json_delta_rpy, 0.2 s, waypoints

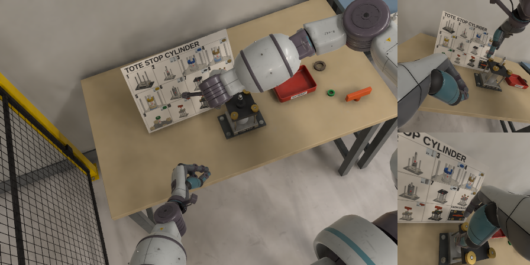R 784 118 183, 0 -1 -100, 77 -64 1, 34, tips 21 21 153, 21 95 155, 9 55 92. L 579 315 144, 3 -77 -64, -100 -3 0, 0, tips 21 -50 153, 26 -64 155, 9 -56 79. Base. Camera 121 445 1350, 44 -14 -89, -52 -85 -12

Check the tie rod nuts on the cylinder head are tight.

{"right": {"position": {"x": -0.3, "y": -8.8, "z": -1.5}, "rotation": {"roll": 0.3, "pitch": 0.2, "yaw": 8.5}, "grip": 0.24, "thumb": {"thumb_x": 0.1, "thumb_y": 4.2, "thumb_z": 0.0}, "index": {"index_x": 1.0, "index_y": -3.8, "index_z": 0.0}}, "left": {"position": {"x": 0.0, "y": 0.1, "z": -0.5}, "rotation": {"roll": 0.1, "pitch": 0.0, "yaw": -0.6}, "thumb": {"thumb_x": 1.9, "thumb_y": -10.6, "thumb_z": -3.4}, "index": {"index_x": 1.3, "index_y": 11.6, "index_z": -4.3}, "middle": {"middle_x": 0.0, "middle_y": 0.3, "middle_z": 0.3}}, "base": {"forward": -0.2, "left": 0.0, "turn_left": 0.0}}
